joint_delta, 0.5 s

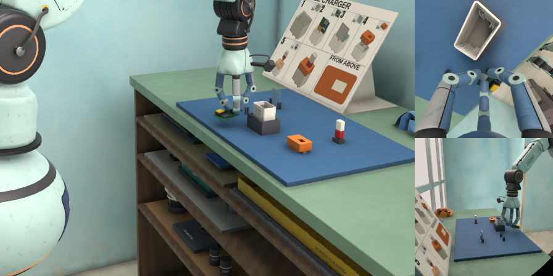R joints -26 45 80 -7 45 -159, 527 269 60, 6 1 -100, -98 -16 -6, 13, tips 0 -14 146, 14 8 146, -12 8 146. Torso joints 268. Base. Camera -88 -1069 545, 35 86 -36, 93 -37 2

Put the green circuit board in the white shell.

R492452574449415554487t500504498i489496495m510495495
